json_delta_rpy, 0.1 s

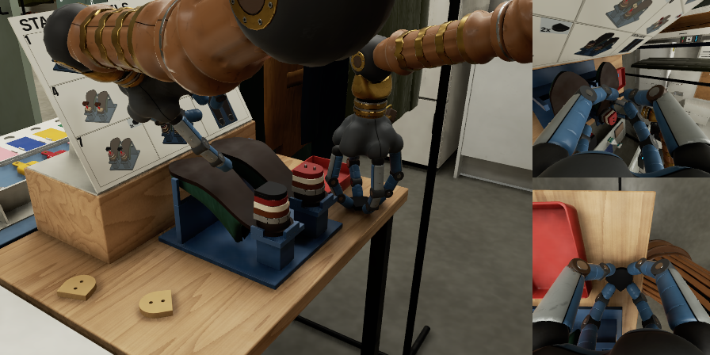R 359 -413 20, 0 0 -100, -65 76 0, 37, tips 0 -28 178, 29 0 178, 0 28 178, -29 0 178. L 580 -199 239, -4 -83 -56, 63 -46 63, 110, tips 0 20 179, 20 0 179, 0 -110 179, -20 0 179. Camera 59 504 529, 45 -78 -44, -87 -49 -1

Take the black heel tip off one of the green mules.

{"right": {"position": {"x": -0.1, "y": 0.4, "z": -0.3}, "grip": 0.11}}
